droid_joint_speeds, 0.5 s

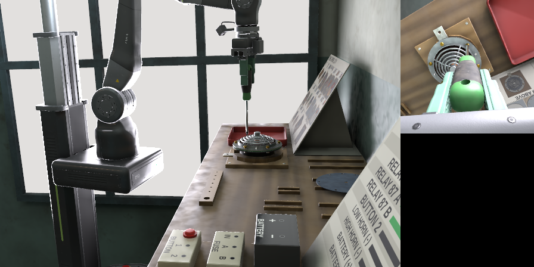R joints -7 22 78 0 80 -164, 525 -6 224, 0 0 -100, 16 99 0, 31. Torso joints 424. Base. Camera 893 -1253 378, -38 90 -23, 92 38 -4

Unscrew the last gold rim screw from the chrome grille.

[0.01, -0.02, -0.02, 0.00, 0.03, 1.36, 0.81, 0.001, 0.000, 0.000, 0.000]
